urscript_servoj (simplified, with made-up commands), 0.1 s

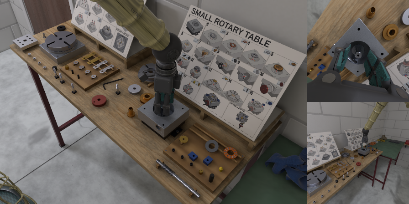R joints 139 18 -20 97 0 -38 38, 712 -541 961, 0 0 -100, 91 42 0, 51. Torso joints 655. Base. Camera 181 -946 1650, 53 45 -71, 65 -76 0
servoj([2.4174, 0.3175, -0.3412, 1.6957, 0.0016, -0.6680, 0.6711])
rq_move(139)
set_torso([0.655])
set_base([0.000, 0.000, 0.0000])

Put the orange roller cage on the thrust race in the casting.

servoj([2.4251, 0.3289, -0.3678, 1.6608, 0.0141, -0.7071, 0.6874])
rq_move(122)
set_base([0.000, 0.000, 0.0003])
